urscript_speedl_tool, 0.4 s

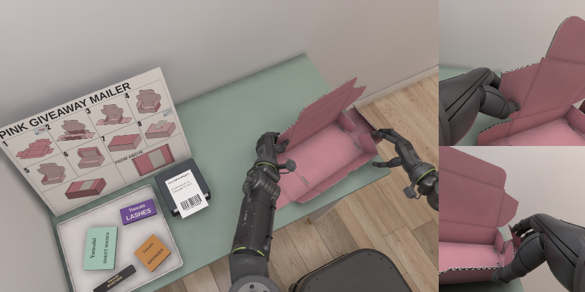R 437 874 386, -55 72 42, 0 -51 86, 74, tips 13 -3 104, 18 84 105, 3 84 105, -11 77 102, -24 84 88. L 177 847 404, 71 54 46, 50 7 -86, 0, tips 12 -33 104, 17 -43 106, 3 -42 105, -10 -41 102, -24 -40 92. Base. Camera 1738, 0 91 41, 100 0 0

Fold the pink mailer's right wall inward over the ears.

speedl(in_tool([-0.048, 0.026, 0.016, 0.00, -0.06, 0.50]), a=5) # right
rq_move(20) # right
set_thumb([0.000, 0.000, 0.000]) # right
set_index([0.000, 0.000, 0.000]) # right
set_middle([0.000, 0.000, 0.000]) # right
set_ring([0.000, -0.002, -0.003]) # right
set_little([0.000, 0.000, 0.000]) # right
speedl(in_tool([0.000, 0.000, 0.000, 0.00, 0.00, 0.00]), a=5) # left
rq_move(255) # left
set_thumb([0.000, 0.000, 0.000]) # left
set_index([0.000, 0.000, 0.000]) # left
set_middle([0.000, 0.000, 0.000]) # left
set_ring([0.000, 0.000, 0.000]) # left
set_little([0.000, 0.000, 0.000]) # left
set_base([0.000, 0.000, 0.000])
